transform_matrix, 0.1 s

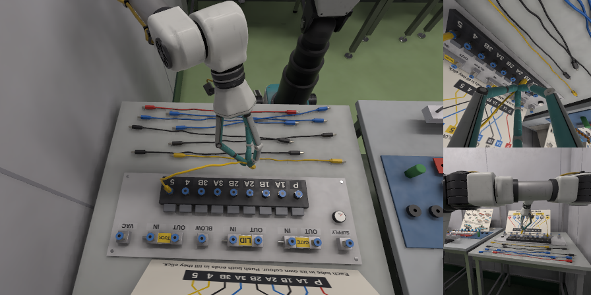R 548 -322 128, 43 19 -88, -20 97 11, 0, tips 0 -4 199, 3 4 200, -5 4 200. Base. Camera 762 -381 654, -43 0 -90, 3 100 -1
matrix: -0.881 -0.201 0.427 0.548 -0.129 0.973 0.191 -0.322 -0.454 0.113 -0.884 0.128; gripper: 0.000; thumb: 0.000 -0.004 0.199; index: 0.003 0.004 0.200; middle: -0.005 0.004 0.200
base: 0.000 0.000 0.000

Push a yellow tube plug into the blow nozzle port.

matrix: -0.820 -0.307 0.484 0.563 -0.261 0.952 0.162 -0.342 -0.510 0.007 -0.860 0.129; gripper: 0.003; thumb: 0.000 0.005 0.196; index: -0.009 -0.004 0.194; middle: 0.008 -0.004 0.195
